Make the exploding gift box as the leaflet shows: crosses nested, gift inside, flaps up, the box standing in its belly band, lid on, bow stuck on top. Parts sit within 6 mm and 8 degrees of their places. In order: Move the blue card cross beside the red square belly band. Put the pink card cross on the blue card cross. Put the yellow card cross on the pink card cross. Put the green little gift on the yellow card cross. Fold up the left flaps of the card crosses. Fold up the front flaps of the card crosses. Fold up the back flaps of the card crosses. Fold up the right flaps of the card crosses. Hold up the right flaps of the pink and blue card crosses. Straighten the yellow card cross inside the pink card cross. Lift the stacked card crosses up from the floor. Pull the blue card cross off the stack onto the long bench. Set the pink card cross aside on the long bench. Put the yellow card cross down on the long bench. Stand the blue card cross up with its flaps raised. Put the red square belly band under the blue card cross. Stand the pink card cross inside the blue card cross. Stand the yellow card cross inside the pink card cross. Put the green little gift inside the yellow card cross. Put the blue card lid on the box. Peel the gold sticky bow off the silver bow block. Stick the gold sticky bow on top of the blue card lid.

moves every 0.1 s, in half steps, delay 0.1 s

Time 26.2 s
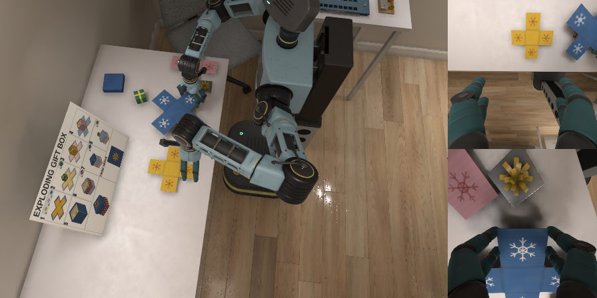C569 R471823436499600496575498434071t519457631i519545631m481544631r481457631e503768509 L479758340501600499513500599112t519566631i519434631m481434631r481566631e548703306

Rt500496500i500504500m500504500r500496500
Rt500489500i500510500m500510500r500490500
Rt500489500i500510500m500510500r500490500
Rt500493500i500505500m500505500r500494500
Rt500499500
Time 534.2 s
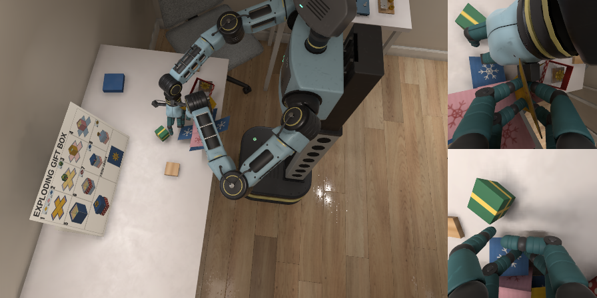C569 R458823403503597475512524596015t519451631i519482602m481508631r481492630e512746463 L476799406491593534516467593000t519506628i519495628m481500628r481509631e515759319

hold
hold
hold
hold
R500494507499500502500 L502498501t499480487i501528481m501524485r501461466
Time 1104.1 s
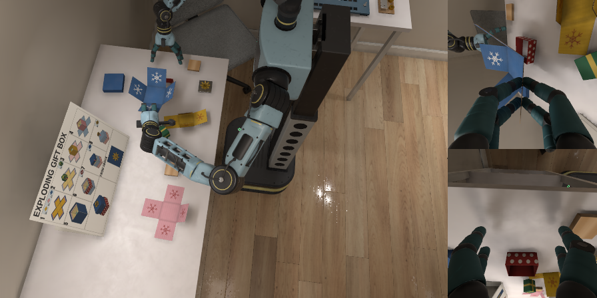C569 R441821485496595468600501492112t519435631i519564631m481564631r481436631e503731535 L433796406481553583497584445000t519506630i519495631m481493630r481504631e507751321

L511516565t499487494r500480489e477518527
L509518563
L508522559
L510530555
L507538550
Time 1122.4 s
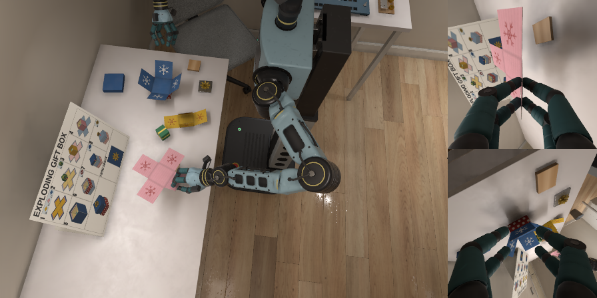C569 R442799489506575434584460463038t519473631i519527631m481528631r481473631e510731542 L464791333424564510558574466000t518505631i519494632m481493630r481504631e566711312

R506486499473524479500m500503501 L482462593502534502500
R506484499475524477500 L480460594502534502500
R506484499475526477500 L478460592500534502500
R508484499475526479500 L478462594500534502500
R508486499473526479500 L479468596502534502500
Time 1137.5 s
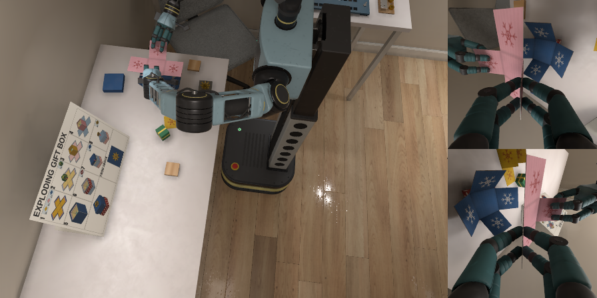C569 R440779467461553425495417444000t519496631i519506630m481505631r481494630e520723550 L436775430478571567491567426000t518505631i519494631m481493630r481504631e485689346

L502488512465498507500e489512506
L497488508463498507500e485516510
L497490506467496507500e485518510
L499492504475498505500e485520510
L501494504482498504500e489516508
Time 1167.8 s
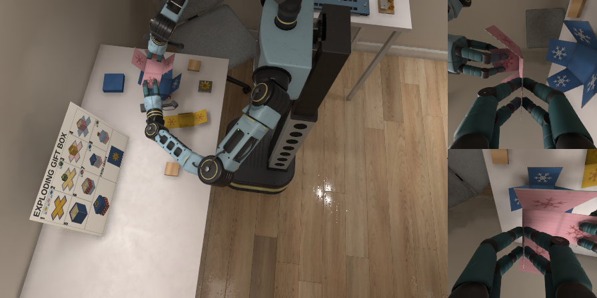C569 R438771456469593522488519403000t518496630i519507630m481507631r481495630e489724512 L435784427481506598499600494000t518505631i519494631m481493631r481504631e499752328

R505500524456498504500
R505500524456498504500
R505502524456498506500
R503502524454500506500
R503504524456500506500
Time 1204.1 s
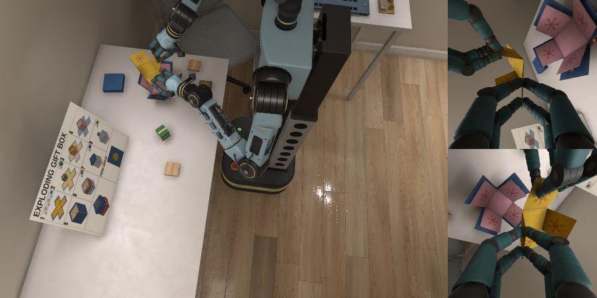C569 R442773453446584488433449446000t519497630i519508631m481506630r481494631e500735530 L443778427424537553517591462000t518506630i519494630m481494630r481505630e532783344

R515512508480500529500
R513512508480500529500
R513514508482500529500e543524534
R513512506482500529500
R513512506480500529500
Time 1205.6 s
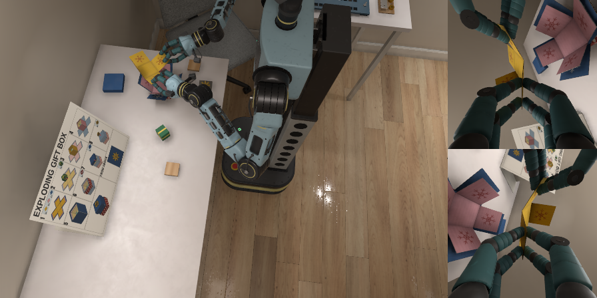C569 R447781456411528464479405477000t519498629i519508631m481506631r481495631e527754545 L443778427424537553517591462000t518506630i519494630m481494630r481505630e532783344

R504504499495498509500
hold
hold
hold
Ri501475484
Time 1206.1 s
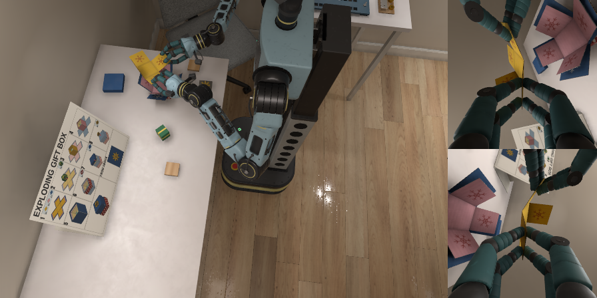C569 R448782456410521463485403481000t519498629i519509631m481506631r481495631e529757545 L443778427424537553517591462000t518506630i519494630m481494630r481505630e532783344

hold
hold
hold
R502498498500500500500
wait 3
R500496498501500496500
R499492496505500491500
R497488496512500484500
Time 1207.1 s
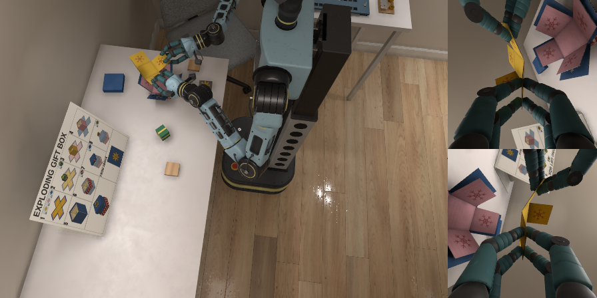C569 R448782456410522463484403481000t519498629i519508630m481506631r481495631e529757544 L443778427424537553517591462000t518506630i519494630m481494630r481505630e532783344

R497486496515500478500
R495484497519500475500e458462500
R495482495519500473500
R495482495519500473500
R495482495518500471500
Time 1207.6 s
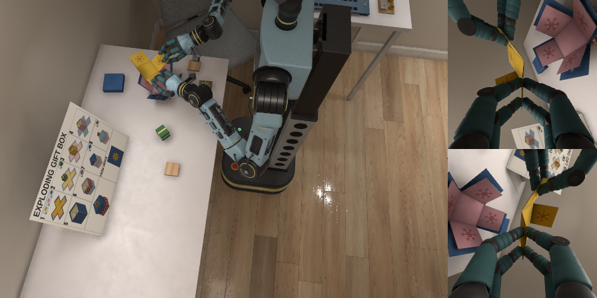C569 R447779456414540467469410470000t519498629i519508630m481506631r481495631e523751544 L443778427424537553517591462000t518506630i519494630m481494630r481505630e532783344

R495482495518498471500
R495482493518500471500
R493484493519500473500
R493484491519500473500
R491484491519500473500
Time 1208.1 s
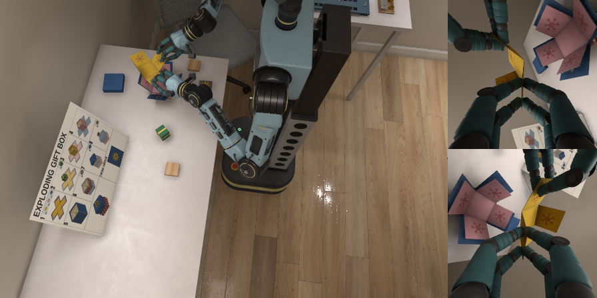C569 R445776455424560473453422459000t519498629i519508630m481507631r481495631e514744541 L443778427424537553517591462000t518506630i519494630m481494630r481505630e532783344

R493484491520500471500
R491486491520500471500t499514492i501474484m501483491r501514493
R491486491519500473500
R491488491517500475500
R493490493515500478500
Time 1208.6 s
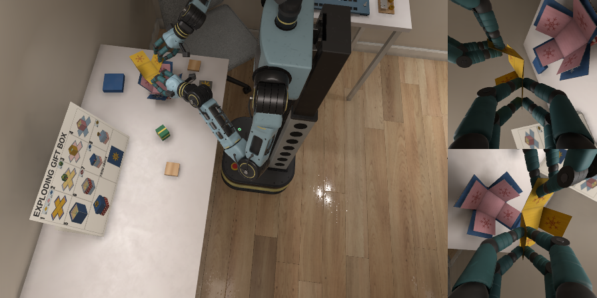C569 R443774453438576482439439450000t518498629i519508630m481507631r481495631e504738535 L443778427424537553517591462000t518506630i519494630m481494630r481505630e532783344

R495492495512500482500
R497494496508500487500e483482482
hold
hold
hold
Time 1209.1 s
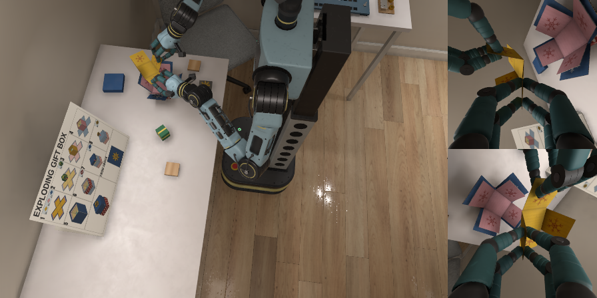C569 R442773453446583488433449446000t518498629i519508630m481507631r481495631e499734530 L443778427424537553517591462000t518506630i519494630m481494630r481505630e532783344

hold
Rt500510495i501480489m501487494r501511495
Rt500504498i500493497m500495498r500504498
Rt500499500i500501500m500501500r500499500
Rt500497500i500503500m500503500r500497500
Rt500495500i500505500m500505500r500495500
Rt500491501i500506500m500506500r500492500
Rt500492501i500504500r500494500
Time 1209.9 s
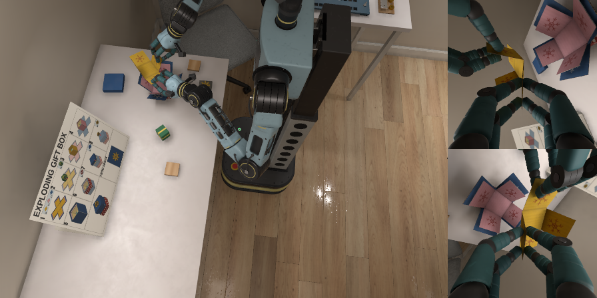C569 R442773452446584488433449446003t518493629i519513631m481511631r481491631e499734530 L443778427424537553517591462000t518506630i519494630m481494630r481505630e532782344

Rt500495501i500501500m500502500
Ri500499500
hold
hold
R504494501t500490500i500508500m500509500r500491500
R508488501
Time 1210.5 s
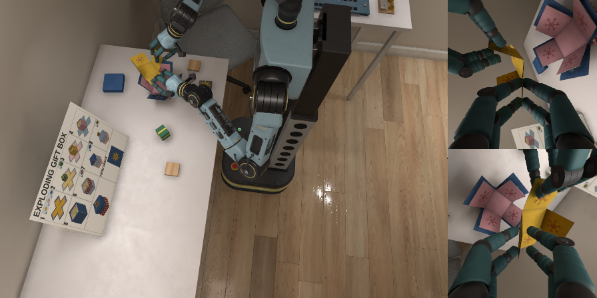C569 R442773453446584488433449446012t518487631i519514631m481514631r481486631e499734530 L443778427424537553517591462000t518506630i519494630m481494630r481505630e532782344

R514482502
R518476502 Lm500521487
R521472503i500502500
R521470503
R519472504
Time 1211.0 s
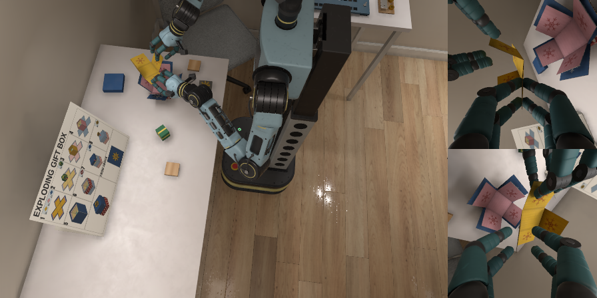C569 R445769453446583488433449446030t518477631i519522631m481523631r481477631e500733530 L443778427424537553517591462000t518506630i519494630m481494630r481505630e532782344

R516476502
R512480502
R510486503
R506490501
hold
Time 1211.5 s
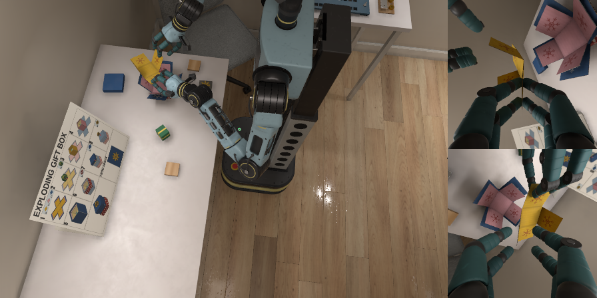C569 R448765453446584488433449446030t518477631i519523631m481523631r481477631e500731531 L443778427424537553517591462000t518506630i519494630m481494630r481505630e532782344

hold
hold
R503500508496498503500t500499500i500501500m500501500r500499500 L500500500502504500500
R502502518493494505500 L498502500502508500500
R502502532485488508500 L496504501504512499500
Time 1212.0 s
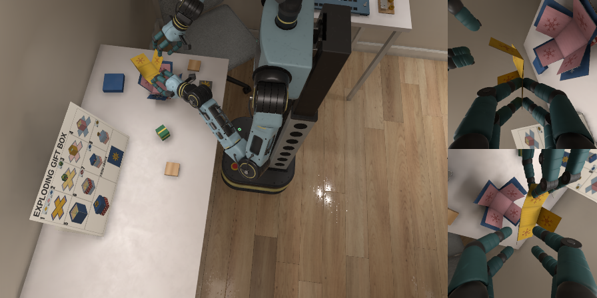C569 R448764454446583487434448446031t518476631i519524631m481523631r481477631e500731532 L443778427424537554517591462000t518506630i519494630m481494630r481505630e532782344

R504502542481484511500 L496504501506516499500
R503502548478482513500 L494504501506518501500
R503504550478482513500 L494502499508520501500
R503504548478482513500 L492502499508520501500
R505504548478482513500 L492502497508520499500
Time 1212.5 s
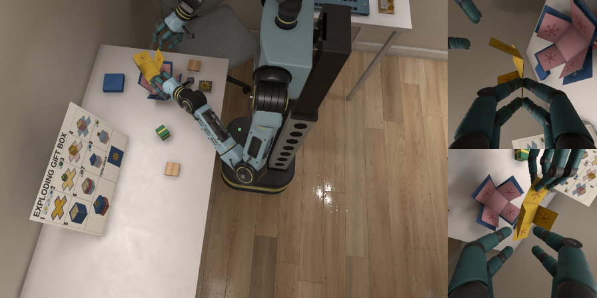C569 R448765462442576470444436447032t518476631i519524631m481524631r481476631e513733544 L441779428431534564513593464000t518506630i519494630m481494630r481505630e528778338

R505504548478480513500 L494502499506520499500
R505502548478480515500 L494504499506520499500
R506500548478480515500 L494504499506522499500e461458463
R506500546476482515500 L494504499508522499500
R504502546476482513500 L494502499508522499500
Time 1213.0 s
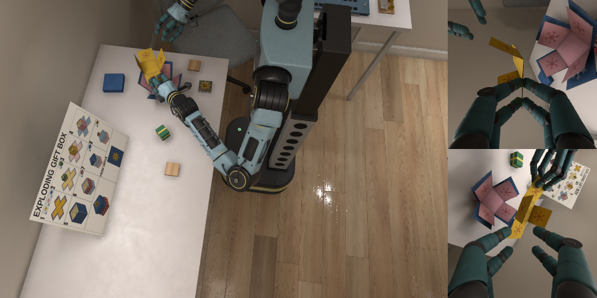C569 R448766471441564450458424451032t518476631i519524631m481524631r481476631e530733554 L440780428442531575508594467000t518506630i519494630m481494630r481505630e521770330

R502504544476482513500 L494502497508520499500
R500508542478482513500 L494502499508522499500
R499512536478482513500 L491504495506520499500e450436475
R496516529478482515500 L489506493506518499500e458450486
R493520521478482515500 L487506494506518499500e471470496
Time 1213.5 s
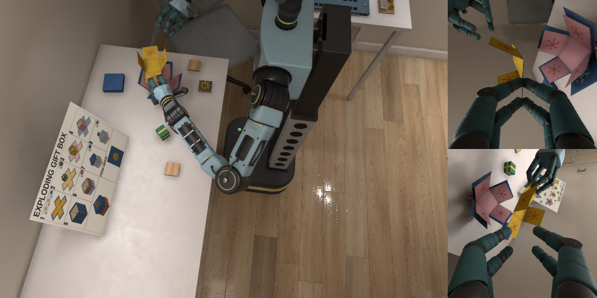C569 R448767480444549433471413460032t518476631i519524631m481524631r481476631e542731558 L438781428454527584504596471000t518506630i519494630m481494630r481505630e512759323

R492526513478482515500 L489504495506518499500
R491532507476482515500 L492500497508520501500
R492536501476480515500 L494502499508520501500
R490538497476480515500 L494502501510520501500
R489538495476482515500 L494502501508520499500
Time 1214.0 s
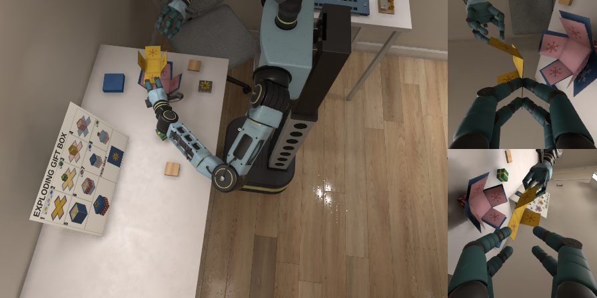C569 R446773481450532420485405472032t518476631i519524631m481524631r481476631e543738557 L436782427466524591501597475000t518506630i519495630m481494630r481505630e510759325

R489536495478482515500e481578466 L494502501508520499500
R490534497480484513500 L494502499506518499500
R494530499481486511500 L494502499506516499500
R496524499485490508500e488552469 L496500499504512501500
R498516498489492506500 L498500500504510499500
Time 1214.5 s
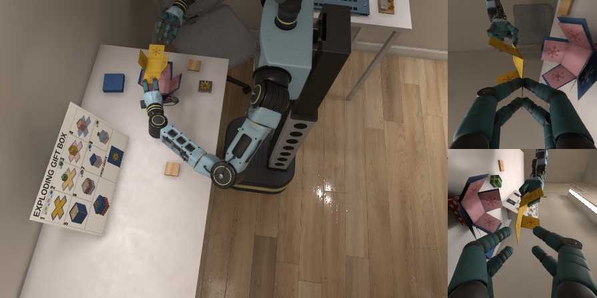C569 R444780481458514410496401486032t518476631i519524631m481524631r481476631e539753551 L435783428478519596499598480000t518506630i519495630m481494630r481505630e508764330

R500510498 L500500500
R502504498498498502500
R502500498
hold
hold
hold
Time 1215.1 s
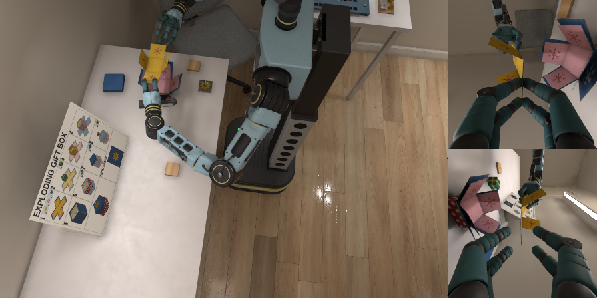C569 R444782481460510409499401489032t518476631i519524631m481524631r481476631e538757548 L434783428481518597499598482000t518506630i519495630m481494630r481505630e507765332

hold
L502500498
L501500496
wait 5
L502498500
hold
hold
hold
R499500494t500504500i500495500m500494499r500505500e497510492
R496500488
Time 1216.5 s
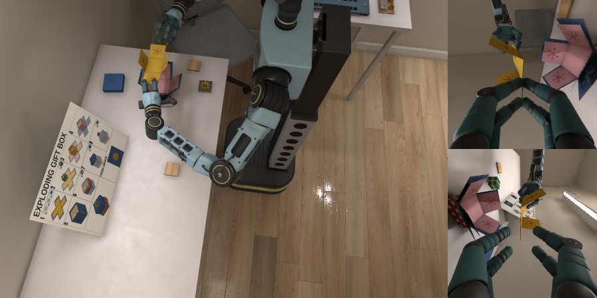C569 R443782480460510409499401489032t518476631i519524631m481524631r481476631e538757548 L434783427481518597499598482000t518506630i519495630m481494630r481505630e507765332

R493502479t500504500i500495500m500495500r500505500
R490502473t500501500i500498500m500498500r500502500e489522481
R488504469t500505498i500491497m500491497r500509497
R486502470t500502500i500496499m500496499r500504499
R488502471t500507498i500489496m500489496r500511496e487522478
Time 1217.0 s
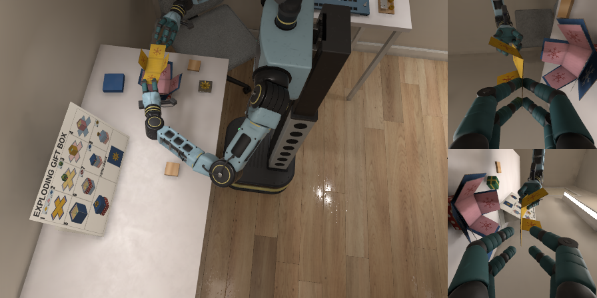C569 R442782477460510409499401489021t518481630i519518631m481517630r481482631e537761545 L434783427481518597499598482000t518506630i519495630m481494630r481505630e507765332

R490500473t500500501i500499500m500500501r500501500
R493502479i500505502m500505502r500495502
R496500484t500497502
Ri500505502
hold
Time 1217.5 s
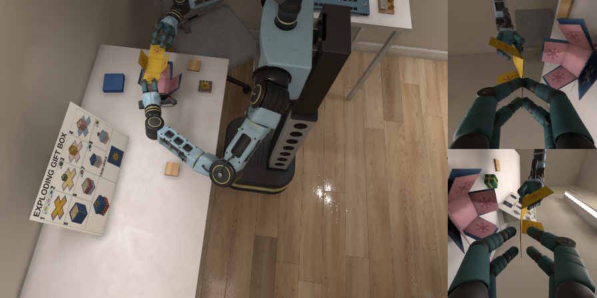C569 R439783472460510409499401489017t518483631i519516630m481515631r481484630e534764541 L434783427481518597499598482000t518506630i519495630m481494630r481505630e507765332

hold
R502498500m500501500
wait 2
Rt500506500i500495500m500495500r500505500
hold
Rt500506500i500495500m500495500r500505500
Rt500506500i500495500m500495500r500505500
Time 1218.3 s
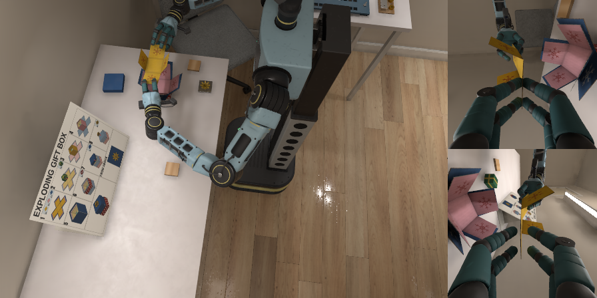C569 R439783471460511409499401489012t518486631i519515631m481515631r481485631e534764541 L434783427481518597499598482000t518506630i519495630m481494630r481505630e507765332

Rt500506500i500495500m500495500r500505500
Rt500506500i500495500m500495500r500505500
Rt500505500i500495500m500495500r500505500
Ri500495500m500495500r500505500
Rt500504498i500495498m500496498r500504498
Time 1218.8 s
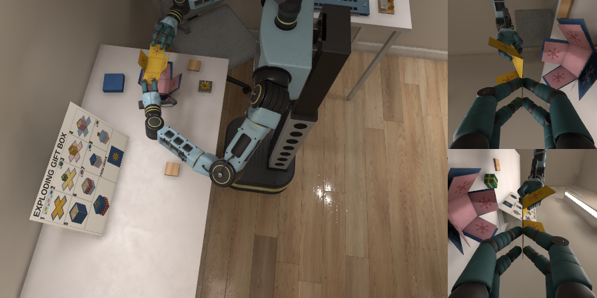C569 R439783471460511409499401489000t518494632i519509632m481508631r481492631e534764541 L434783427481518597499598482000t518506630i519495630m481494630r481505630e507765332

Rt500510495i500486493m500488494r500512494
Rt500515491i500479487m500481488r500519488
Rt500515491i500478487m500480488r500520488
Rr500519489
Rt500514492r500518490
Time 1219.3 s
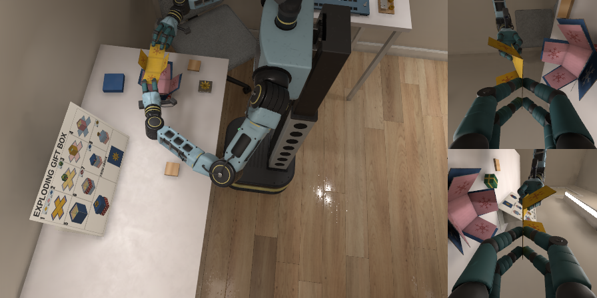C569 R439783471460511409499401489000t518496631i519507631m481506630r481495630e534764541 L434783427481518597499598482000t518506630i519494630m481494630r481506630e507765332

hold
Rm500481489
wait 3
R502496498506500499500
R503492495512500498500 L502498500
R503486495522500497500 L502498500498500500500
R503484495528500496500 L502496500496500501500
R503480495532500498500 L502496502
